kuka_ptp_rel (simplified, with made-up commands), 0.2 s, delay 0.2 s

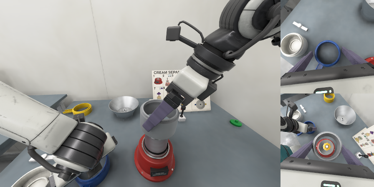R joints 136 45 -98 118 -61 71 25, 389 -74 1016, 29 35 -89, 77 -64 0, 115. L joints 140 16 -129 136 -84 66 144, 357 164 826, 35 30 -89, 64 -77 0, 128. Torso joints 210. Base. Camera 161 -5 1208, 88 -5 -46, -5 -100 0

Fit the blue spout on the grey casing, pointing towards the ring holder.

R: PTP_REL {A1 -2.47, A2 0.76, A3 -2.32, A4 3.43, A5 -4.84, A6 -3.27, A7 2.24}
R: GRIP(109.2)
L: PTP_REL {A1 -0.76, A2 -0.57, A3 -0.45, A4 -0.16, A5 -0.87, A6 -0.24, A7 0.78}
L: GRIP(110.0)
